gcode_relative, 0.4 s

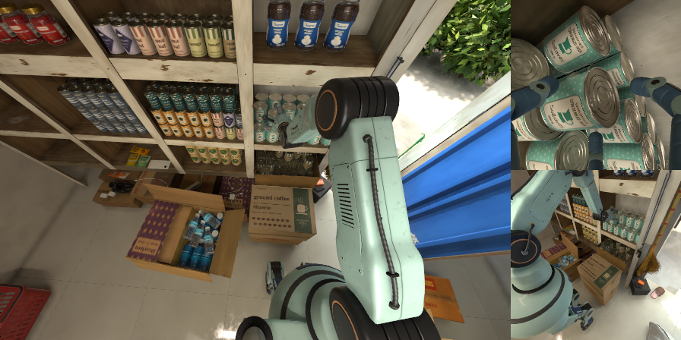R 717 142 496, 91 19 -37, 36 -81 46, 84, tips 0 -52 146, 42 25 146, -43 24 147. Base. Camera 40 213 1079, 52 2 -85, 4 -100 0

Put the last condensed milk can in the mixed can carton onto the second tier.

G91 G1 X-4.9 Y-0.5 Z0.7 A0.0 B0.0 C-1.5 S58.1
M100 (thumb) 0.0 12.9 -1.0
M100 (index) -14.6 -8.7 -1.8
M100 (middle) 15.4 -9.0 -2.0
